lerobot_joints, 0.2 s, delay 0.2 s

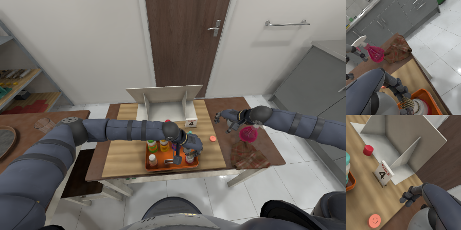R joints 63 76 -88 116 53 -38 32, 480 -301 152, 0 0 -100, 92 39 0, 59, tips 15 10 124, 24 84 125, 7 84 125, -10 40 66, -21 39 60. L joints 66 14 -99 102 63 -44 2, 362 -121 110, 0 0 -100, 0 100 0, 14, tips 16 -29 124, 23 -57 126, 6 -59 125, -10 -43 56, -22 -42 51. Torso joints 746. Base. Camera 127 -7 702, 63 -6 -77, -9 -100 0
{"right_j1.pos": 62.7, "right_j2.pos": 75.5, "right_j3.pos": -87.6, "right_j4.pos": 115.6, "right_j5.pos": 53.3, "right_j6.pos": -37.6, "right_j7.pos": 31.7, "right_grip.pos": 61, "right_thumb_x.pos": 14.9, "right_thumb_y.pos": 9.8, "right_thumb_z.pos": 124.3, "right_index_x.pos": 24.1, "right_index_y.pos": 83.8, "right_index_z.pos": 125.5, "right_middle_x.pos": 6.7, "right_middle_y.pos": 83.8, "right_middle_z.pos": 125.0, "right_ring_x.pos": -9.8, "right_ring_y.pos": 40.4, "right_ring_z.pos": 66.0, "right_little_x.pos": -20.9, "right_little_y.pos": 39.4, "right_little_z.pos": 59.7, "left_j1.pos": 66.1, "left_j2.pos": 14.5, "left_j3.pos": -98.7, "left_j4.pos": 101.7, "left_j5.pos": 63.1, "left_j6.pos": -44.4, "left_j7.pos": 1.8, "left_grip.pos": 15, "left_thumb_x.pos": 15.7, "left_thumb_y.pos": -29.1, "left_thumb_z.pos": 124.4, "left_index_x.pos": 23.2, "left_index_y.pos": -57.4, "left_index_z.pos": 126.1, "left_middle_x.pos": 6.3, "left_middle_y.pos": -58.8, "left_middle_z.pos": 125.1, "left_ring_x.pos": -10.3, "left_ring_y.pos": -42.5, "left_ring_z.pos": 56.0, "left_little_x.pos": -21.8, "left_little_y.pos": -41.6, "left_little_z.pos": 51.1, "t1.pos": 746.0, "forward.pos": 0.0, "left.pos": 0.0, "turn_left.pos": 0.0}

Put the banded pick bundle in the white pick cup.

{"right_j1.pos": 62.7, "right_j2.pos": 75.5, "right_j3.pos": -87.6, "right_j4.pos": 115.6, "right_j5.pos": 53.3, "right_j6.pos": -37.6, "right_j7.pos": 31.6, "right_grip.pos": 62, "right_thumb_x.pos": 15.0, "right_thumb_y.pos": 9.7, "right_thumb_z.pos": 124.3, "right_index_x.pos": 24.1, "right_index_y.pos": 83.5, "right_index_z.pos": 125.5, "right_middle_x.pos": 6.7, "right_middle_y.pos": 83.3, "right_middle_z.pos": 125.0, "right_ring_x.pos": -9.8, "right_ring_y.pos": 40.4, "right_ring_z.pos": 66.0, "right_little_x.pos": -20.7, "right_little_y.pos": 39.4, "right_little_z.pos": 59.8, "left_j1.pos": 65.0, "left_j2.pos": 14.3, "left_j3.pos": -99.2, "left_j4.pos": 100.8, "left_j5.pos": 62.3, "left_j6.pos": -43.6, "left_j7.pos": 1.4, "left_grip.pos": 0, "left_thumb_x.pos": 18.7, "left_thumb_y.pos": -51.3, "left_thumb_z.pos": 117.2, "left_index_x.pos": 21.5, "left_index_y.pos": -44.5, "left_index_z.pos": 121.0, "left_middle_x.pos": 5.9, "left_middle_y.pos": -49.2, "left_middle_z.pos": 121.2, "left_ring_x.pos": -10.6, "left_ring_y.pos": -42.9, "left_ring_z.pos": 55.7, "left_little_x.pos": -21.4, "left_little_y.pos": -41.5, "left_little_z.pos": 51.1, "t1.pos": 745.9, "forward.pos": -0.2, "left.pos": 0.0, "turn_left.pos": 0.0}
